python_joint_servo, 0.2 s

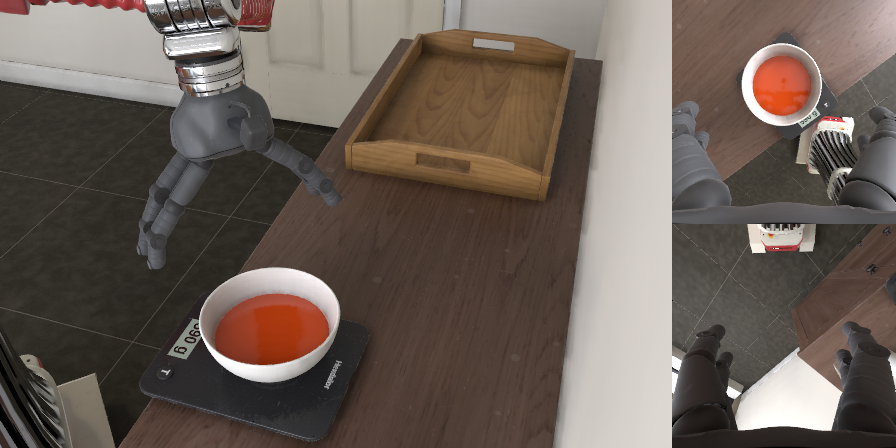R joints 94 6 -64 74 82 -115 -24, 544 6 275, 0 0 -100, 0 100 0, 126, tips 18 -74 147, 18 74 147, -18 74 147, -18 -74 147. L joints 54 71 -33 108 -103 100 -57, 488 450 179, 21 2 -98, 8 -100 0, 126, tips 18 95 132, 18 -95 133, -18 -95 133, -18 95 133. Torso joints 399. Camera 1051 297 618, -73 33 -60, 43 90 -3
right.servo_j([1.641, 0.109, -1.110, 1.297, 1.430, -2.010, -0.417])
right.gripper.move(0.126)
right.move_thumb(0.018, -0.074, 0.147)
right.move_index(0.018, 0.074, 0.147)
right.move_middle(-0.018, 0.074, 0.147)
right.move_ring(-0.018, -0.074, 0.147)
left.servo_j([0.938, 1.243, -0.579, 1.890, -1.804, 1.748, -1.002])
left.gripper.move(0.126)
left.move_thumb(0.018, 0.095, 0.132)
left.move_index(0.018, -0.095, 0.133)
left.move_middle(-0.018, -0.095, 0.133)
left.move_ring(-0.018, 0.095, 0.133)
torso.move(0.399)

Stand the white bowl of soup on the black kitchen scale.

finish()
